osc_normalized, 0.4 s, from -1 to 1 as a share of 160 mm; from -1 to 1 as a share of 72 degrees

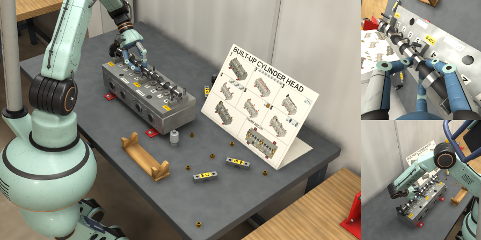R 394 130 989, -5 -69 -72, -5 72 -69, 22, tips 0 -25 145, 13 11 147, -11 11 146. Base. Camera -476 -1208 1988, 49 61 -62, 79 -62 1

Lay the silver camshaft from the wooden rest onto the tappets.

[0.000, -0.004, -0.083, 0.000, -0.005, 0.000, 0.71, 0.000, 0.000, 0.000, 0.000, 0.000, 0.000, 0.000, 0.000, 0.000, 0.000, 0.000, 0.000]
